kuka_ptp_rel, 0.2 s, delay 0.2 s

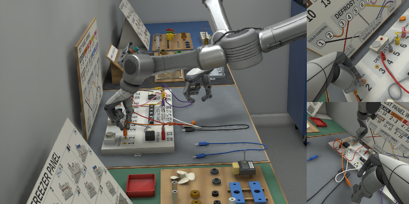R joints 95 32 -121 118 26 -56 129, 561 30 90, -2 8 -100, 98 21 0, 12, tips 16 31 122, 18 71 124, 7 47 80, -11 43 71. L joints 70 34 -76 60 71 -51 30, 822 182 66, -18 2 -98, -95 26 18, 0, tips 17 -42 134, 17 -61 135, 7 -48 67, -11 -47 60. Torso joints 802. Base. Camera 664 1783 734, 3 -94 -34, -100 -2 -5

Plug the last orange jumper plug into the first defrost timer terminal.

R: PTP_REL {A1 -3.88, A2 -0.58, A3 1.87, A4 -1.59, A5 -0.67, A6 -3.99, A7 5.59}
L: GRIP(0.2)
